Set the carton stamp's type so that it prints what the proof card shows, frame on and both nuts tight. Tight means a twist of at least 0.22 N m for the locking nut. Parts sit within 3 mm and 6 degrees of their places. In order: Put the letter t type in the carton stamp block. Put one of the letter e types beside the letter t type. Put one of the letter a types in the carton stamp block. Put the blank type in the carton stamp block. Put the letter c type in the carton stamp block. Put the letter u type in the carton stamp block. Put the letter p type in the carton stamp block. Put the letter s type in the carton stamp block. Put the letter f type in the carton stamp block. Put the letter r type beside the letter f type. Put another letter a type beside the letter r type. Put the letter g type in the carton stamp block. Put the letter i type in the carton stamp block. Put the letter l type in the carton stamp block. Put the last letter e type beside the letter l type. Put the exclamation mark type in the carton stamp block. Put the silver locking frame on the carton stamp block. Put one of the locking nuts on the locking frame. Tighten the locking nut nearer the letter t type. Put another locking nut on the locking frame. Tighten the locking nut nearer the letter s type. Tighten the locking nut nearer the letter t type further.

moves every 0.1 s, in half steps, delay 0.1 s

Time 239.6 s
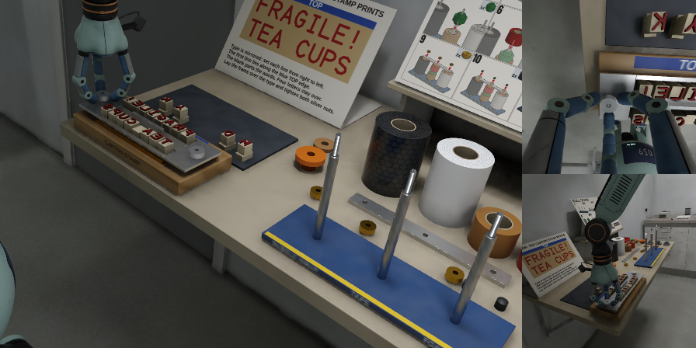C534 R444631500499600499546500411029t500477646i519511646m480511646e428502445

R500500500500386500500t500499500
R500500500502388501500t500498500
R500500500502388501500i501501500
R500500500500386500500i501501501
R500500500500386500500
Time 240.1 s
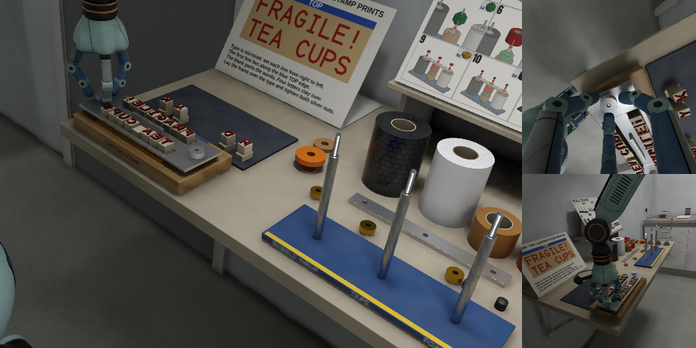C534 R444631500500600499600500496033t500475646i521512646m479512646e427503446

R500500500500388500500
R500500500502388501500
R500500500502386501500
R500500500500386500500
R500500500500388500500
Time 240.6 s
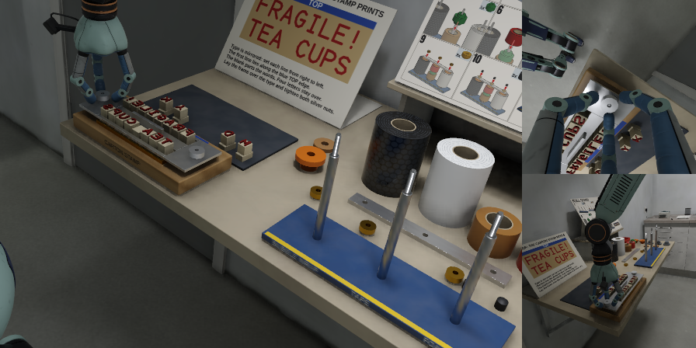C534 R444631500500600499553501585034t500475646i522513647m479512646e427502445

R500500500500388500500
R500500500500386500500
R500500500500384500500
R500500500500388500500
R500500500502386501500
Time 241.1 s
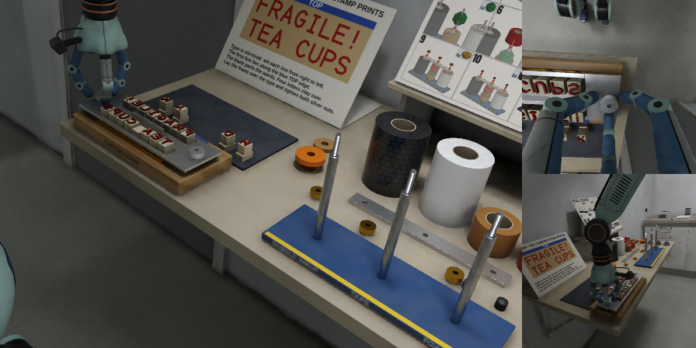C534 R443631500500600499451501587034t500475646i522513647m479512646e427503446

R500500500502388501500
R500500500501388498500
R500500500501388498500
R500500500500388500500
R502500501500386500500
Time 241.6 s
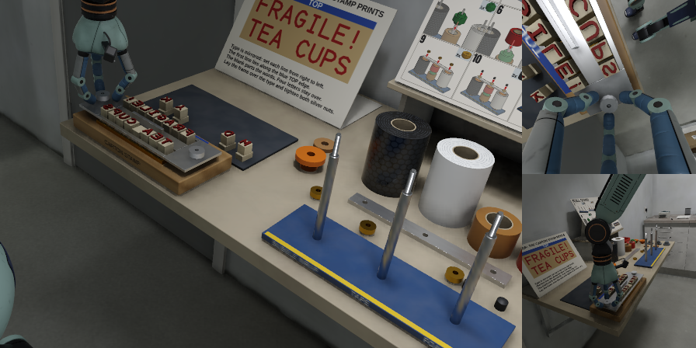C534 R443631500500600500400500502034t500475646i522513647m479512646e427502445

R500500500500386500500
R500500500502390501500
R500500500502404501500
R500500500500428500500
R500500500500460500500
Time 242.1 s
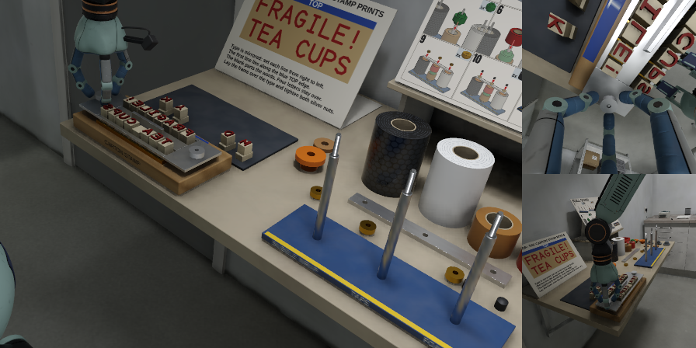C534 R444631500499600500442500419034t500475646i522513647m479512646e427502445

hold
R500500500500498500500
hold
Rt500504500i496497500m504498500
R500500500500504500500
R500500500500508500500t500504500i495497500m504498500
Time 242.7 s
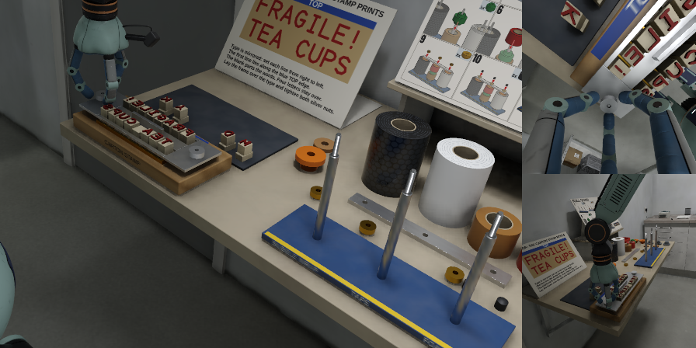C534 R444631500499600500452499412031t500476646i520512647m480512647e427503446

R500500500500520500500i499499500m501499500
R500500500500536500500t500506498i491495496m508495496
R500500500500558500500t500513494i482489490m518490490
R500500500500578500500t500520490i474485483m526485483
R500498500500596500500t500516492i479488486m521486486
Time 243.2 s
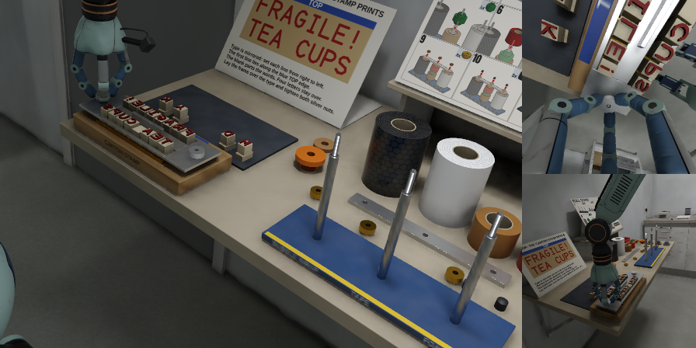C534 R443631500500600500425499434020t500481645i515508646m485510646e427502445

R502498501500608500500t500514494i482490489m517487489
R502498501498612499500t500515493i480489488m518486488
R502498501498614499500t500514493i481490488
R502498501500610500500i482490489m517486489
R502498501500612500500t500513494m516487490
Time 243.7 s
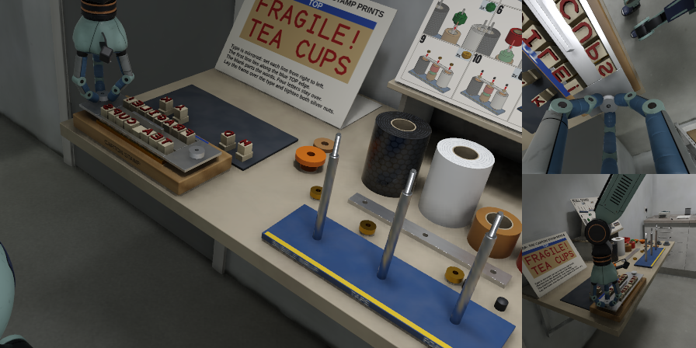C534 R443631500500600499404500529020t500482645i515509646m485510645e427503446

R502498501500612500500i483490490
R502498501500610500500t500512494m515487490
R503498499500612500500i483491490
R503500499500612500500
R503500499500614500500
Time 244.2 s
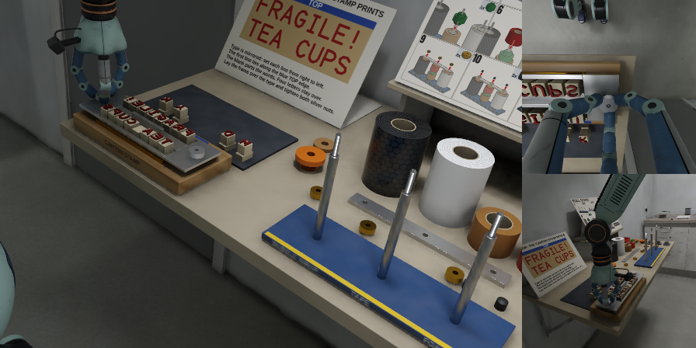C534 R443631500500600500476501597020t500482645i515509646m485510645e427503446

R501498498499614502500
R501498498499612502500
R501500498498612499500
R501500498498610499500
R501498498500612500500
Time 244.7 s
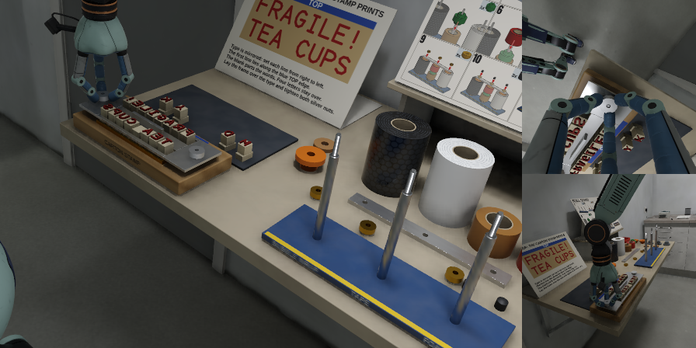C534 R444631500500600499572501569020t500481645i515509646m485510645e427503446

R501498498500614500500
R501500498500614500500
R499500497500614500500
R498498499500610500500
R498498499500612500500
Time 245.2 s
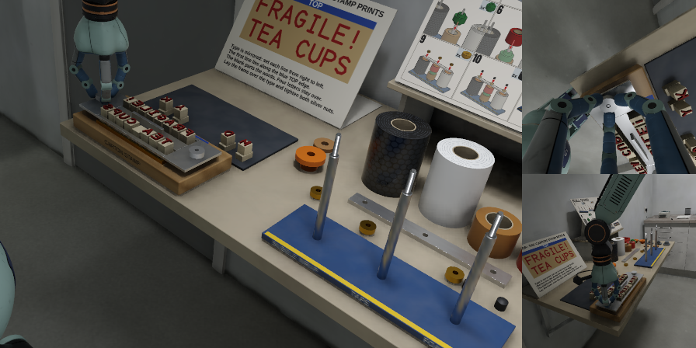C534 R444631500500600499596500472020t500481645i515509646m485510645e428503446

R498500499500614500500t500513493m515486490
R500500500500612500500
R500498500500610500500
R499498502500594500500t500515493i482490489m517486489
R499500502500572500500t500516492i481489488m519486488
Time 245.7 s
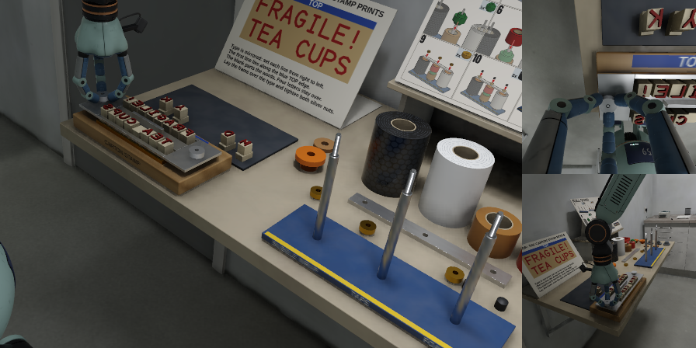C534 R444631500500600500525500403020t500481645i514509645m484509645e428503446

R499498502500540500500i481488488m519485487
Rt500516492
hold
hold
R499498502500498500500t500508497i490494495m510492495
R499498502500494500500t500501500i499500500m501500500
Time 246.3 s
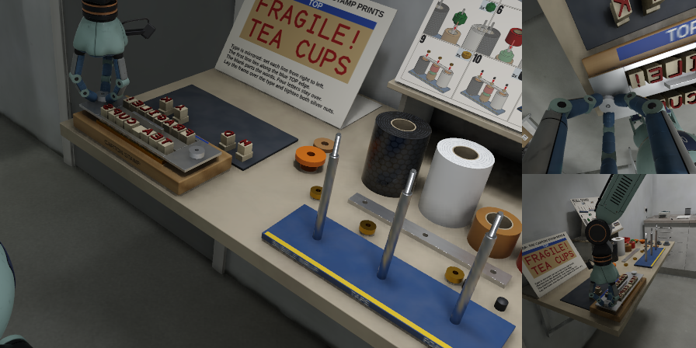C534 R444631500500600500500500400020t500481645i514509645m484509645e428503446

R499498502500484500500t500498500i502501500m498501500
R499500502500472500500t500496500i503502500m497502500
R499500502500448500500
R500500500500422500500t500498500
R500500500500404500500t500501500
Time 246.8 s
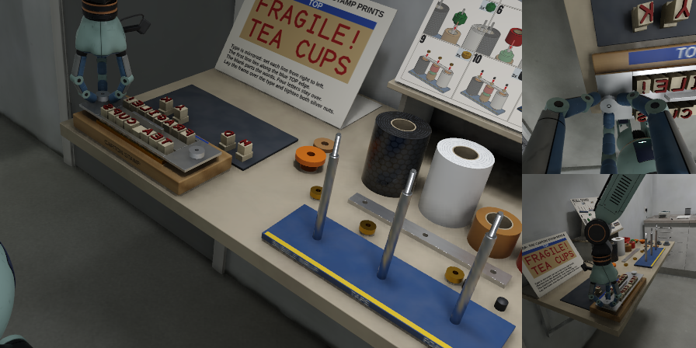C534 R444631500500600499531500405028t500477646i518511646m481511646e428503446

R500500500500394500500t500501500i502501500m498501500
R500500500502388501500t500499500i503501500
R501500498502386501500t500498501i503501501
R501500498500386500500t500497501i503501501m499501501
R500500500500386500500
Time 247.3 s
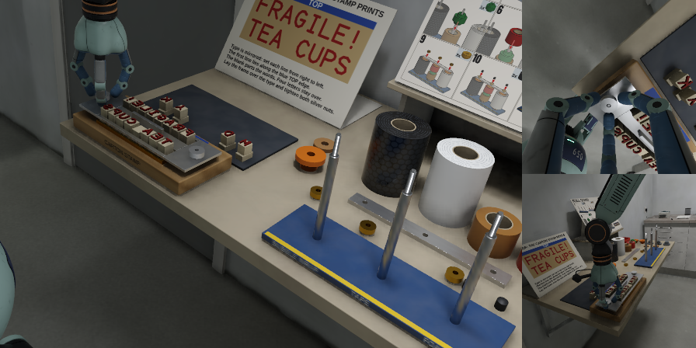C534 R444631500500600500597500475031t500476646i520512646m479512646e427503446

R499500502500386500500m499501500
R500500500500386500500
R500500500500388500500
R500500500500388500500
R500500500500388500500
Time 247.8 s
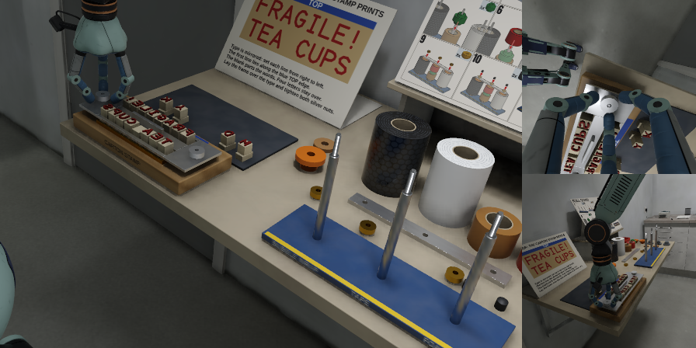C534 R443631500500600499569501572034t500475647i521513647m478513646e427503446

R500500500500386500500
R500500500500386500500
R500500500500386500500
R500500500500386500500
R500500500500388500500
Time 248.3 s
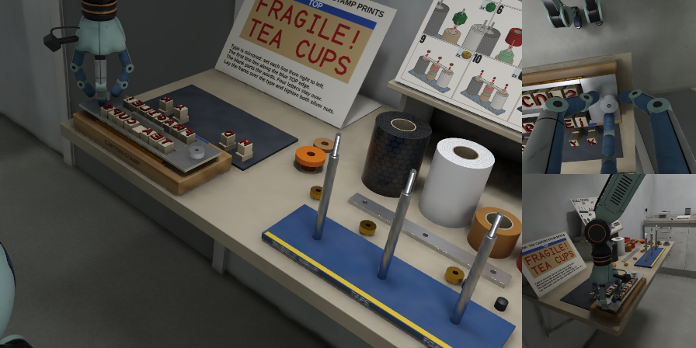C534 R443631500500600499471501596034t500475647i522513647m478513646e427503446

R500500500500386500500
R500500500502386501500
R500500500502386501500
R500500500500386500500
R500500500500388500500
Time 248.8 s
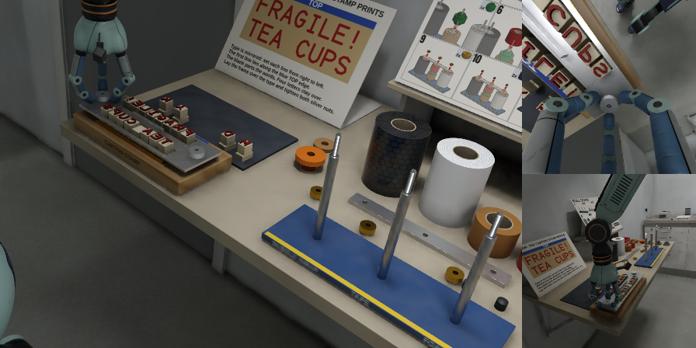C534 R443631500500600500402500521034t500475647i522513647m478513646e427502445

R500500500500386500500
R500500500500386500500
R500500500500388500500
R500500500502408501500
R500500500502428501500
